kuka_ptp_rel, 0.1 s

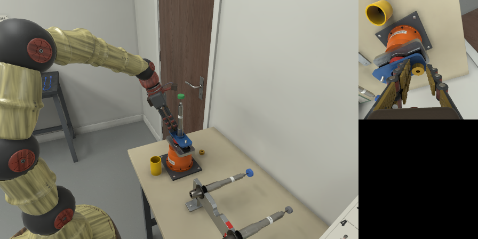R joints -29 -7 24 99 -26 54 -107, 541 170 1013, 35 -21 -91, 51 86 0, 33. Torso joints 58. Camera 130 -501 1506, 47 72 -51, 84 -54 2

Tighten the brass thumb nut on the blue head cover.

PTP_REL {A1 1.61, A2 -1.20, A3 -0.23, A4 1.70, A5 3.15, A6 -3.19, A7 -11.15}
